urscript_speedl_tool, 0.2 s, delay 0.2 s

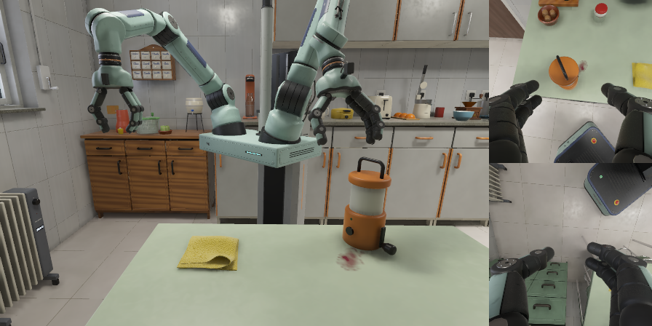R -393 89 820, 1 100 0, 100 -1 -1, 58, tips 0 -41 176, 15 39 178, -15 40 178. L 256 94 645, 9 87 -49, -99 3 -13, 112, tips 0 68 176, 15 -66 178, -15 -66 178. Camera 345, 0 25 97, 100 0 0

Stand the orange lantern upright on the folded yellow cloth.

speedl(in_tool([0.000, 0.000, 0.000, 0.00, 0.00, 0.00]), a=5) # right
rq_move(159) # right
set_thumb([0.000, 0.000, 0.000]) # right
set_index([0.000, 0.000, 0.000]) # right
set_middle([0.000, 0.000, 0.000]) # right
speedl(in_tool([-0.009, -0.011, 0.006, 0.00, 0.02, -0.08]), a=5) # left
rq_move(67) # left
set_thumb([0.000, 0.000, 0.000]) # left
set_index([0.000, 0.000, 0.000]) # left
set_middle([0.000, 0.000, 0.000]) # left
